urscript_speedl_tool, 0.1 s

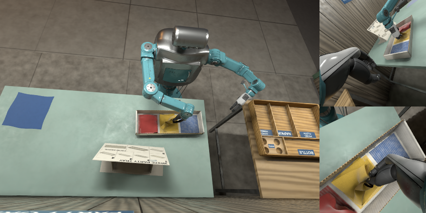R 267 1228 463, -64 76 -13, 75 65 15, 0, tips 15 37 125, 20 49 125, 4 48 126. L 671 1085 529, -19 96 -20, 65 28 71, 27, tips 15 -26 124, 21 -68 125, 4 -68 125. Base. Camera 2076, 11 90 42, 99 -13 0

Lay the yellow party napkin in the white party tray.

speedl(in_tool([0.012, 0.023, 0.009, 0.07, 0.00, -0.01]), a=5) # right
rq_move(254) # right
set_thumb([0.000, 0.000, 0.000]) # right
set_index([0.000, 0.000, 0.000]) # right
set_middle([0.000, 0.000, 0.000]) # right
speedl(in_tool([0.000, 0.000, 0.000, 0.00, 0.00, 0.00]), a=5) # left
rq_move(184) # left
set_thumb([0.000, 0.000, 0.000]) # left
set_index([0.000, 0.000, 0.000]) # left
set_middle([0.000, 0.000, 0.000]) # left
set_base([0.000, 0.000, 0.00])
